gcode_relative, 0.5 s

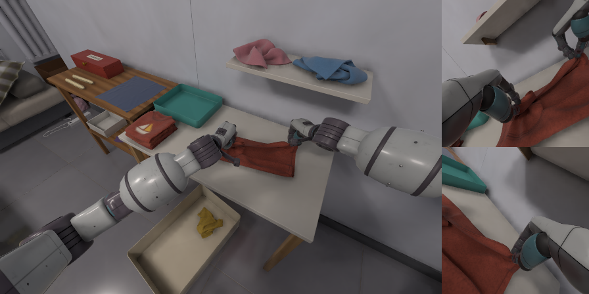R 818 -170 803, 19 4 -98, 96 22 19, 0, tips 18 52 151, 26 68 154, 6 65 154. L 754 93 808, 42 -6 -91, -90 11 -42, 0, tips 22 -54 151, 33 -69 154, 6 -66 152. Base. Head 12 48. Camera 216 16 1382, 66 14 -74, 21 -98 0

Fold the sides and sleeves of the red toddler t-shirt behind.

T1 G91 G1 X-15.8 Y-6.3 Z-4.0 A1.3 B-4.0 C7.7 S0.0
T1 M100 (index) -0.7 -1.0 0.2
